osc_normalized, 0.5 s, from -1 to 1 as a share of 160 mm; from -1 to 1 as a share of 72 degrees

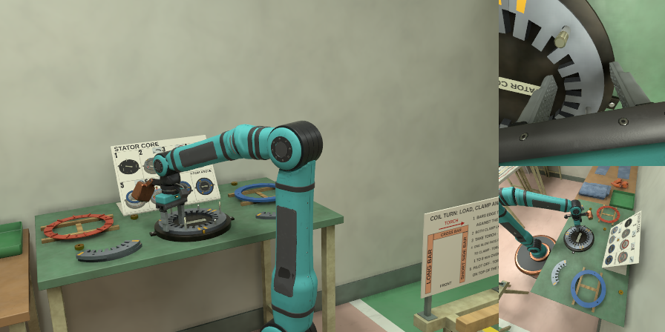R 539 134 43, 0 0 -100, -36 93 0, 67. Base. Camera -961 764 641, 82 -52 -24, -55 -84 -5

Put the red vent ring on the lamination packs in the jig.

[0.325, 0.288, 0.337, 0.002, -0.001, 0.381, 0.16, 0.000, 0.000, 0.000]
